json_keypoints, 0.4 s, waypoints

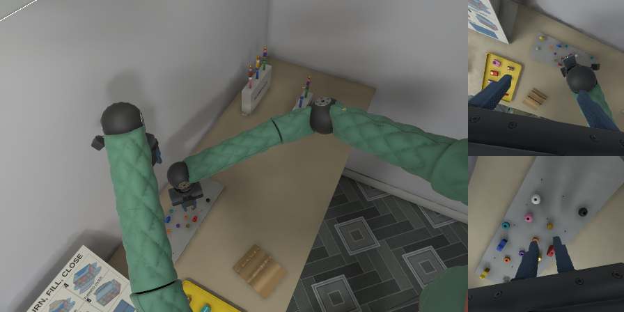R 868 -265 64, -1 0 -100, -77 -63 0, 25. L 889 -149 421, 0 0 -100, 0 -100 0, 110. Base. Camera 501 207 1123, 22 -56 -80, -94 -33 -2
{"right": {"points": [869.0, -265.0, 184.4, 885.7, -250.6, 64.4, 851.0, -279.1, 64.5]}, "left": {"points": [888.9, -149.6, 541.0, 888.7, -214.3, 420.8, 888.7, -84.3, 421.2]}, "base": [0.0, 0.0, 0.000]}

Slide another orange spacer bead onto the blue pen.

{"right": {"points": [879.9, -241.2, 166.5, 897.1, -226.2, 46.5, 863.3, -255.8, 46.4]}, "left": {"points": [888.5, -150.0, 541.3, 888.3, -214.8, 421.2, 888.3, -84.8, 421.4]}}
